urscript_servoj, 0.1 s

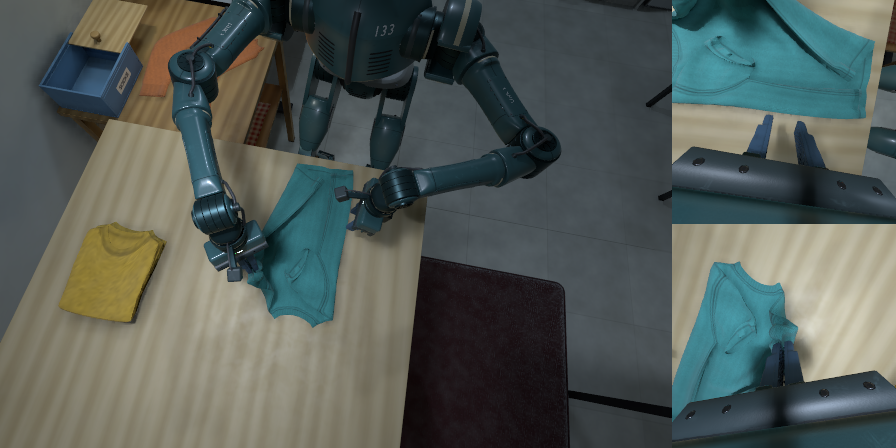R joints 97 12 -98 47 -77 75 -11, 652 -83 107, 18 19 -97, 70 -71 -1, 4. L joints 90 41 -85 100 -81 79 -32, 476 108 104, 3 -32 -95, -100 -1 -3, 31. Torso joints 263. Base. Camera 774 118 884, -33 -6 -94, -28 96 4
servoj([1.7002, 0.2124, -1.7184, 0.8188, -1.3407, 1.3104, -0.1910]) # right
rq_move(246) # right
servoj([1.5781, 0.7194, -1.4766, 1.7393, -1.4069, 1.3725, -0.5552]) # left
rq_move(183) # left
set_torso([0.263])
set_base([0.000, 0.000, 0.0000])

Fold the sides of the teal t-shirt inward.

servoj([1.6955, 0.2131, -1.7198, 0.8198, -1.3426, 1.3054, -0.1903]) # right
rq_move(255) # right
servoj([1.5732, 0.6765, -1.4808, 1.8029, -1.4109, 1.3792, -0.5347]) # left
set_torso([0.266])
set_base([0.000, 0.000, 0.0002])
